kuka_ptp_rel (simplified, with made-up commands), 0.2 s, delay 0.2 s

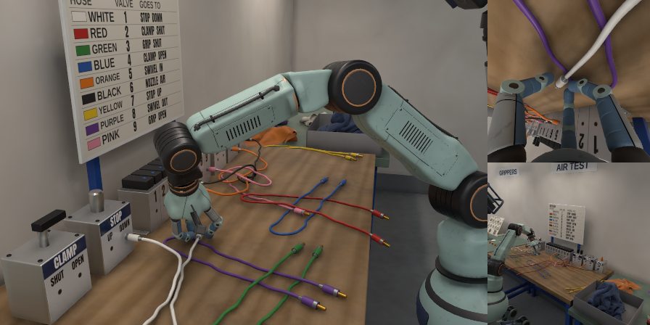R joints -31 32 69 -33 79 31, 545 185 19, 10 -43 -89, 99 16 4, 18, tips 0 -34 146, 6 3 144, -9 5 147. Torso joints 73. Base. Camera 179 999 461, 28 -91 -30, -96 -29 -1

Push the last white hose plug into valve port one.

GRIP(20.8)
